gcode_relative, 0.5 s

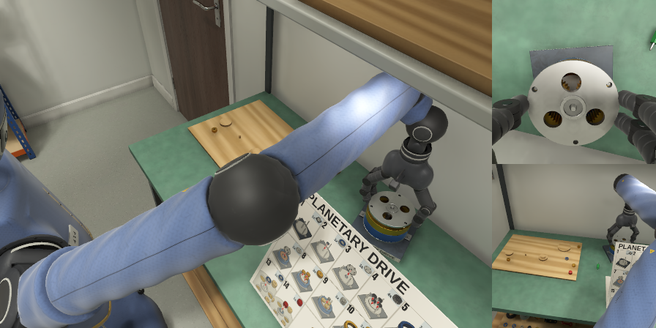R 889 -418 105, 0 0 -100, -27 96 0, 106, tips 0 -67 177, 15 62 178, -15 62 178. Base. Camera 293 -747 844, 34 62 -71, 87 -49 -2

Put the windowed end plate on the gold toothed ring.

G91 G1 X-0.2 Y-0.3 Z-5.6 A0.0 B0.0 C0.0 S91.4
